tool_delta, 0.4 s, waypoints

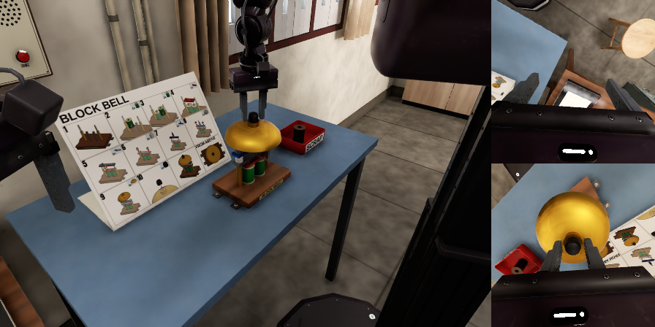R 19 344 742, 0 100 0, -95 0 -31, 36. L -219 225 205, 0 100 0, -29 0 -96, 110. Base. Camera 1382, 0 56 83, 100 0 0

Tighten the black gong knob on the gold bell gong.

R500500500500500514480 L500500500500500500500 B500500500
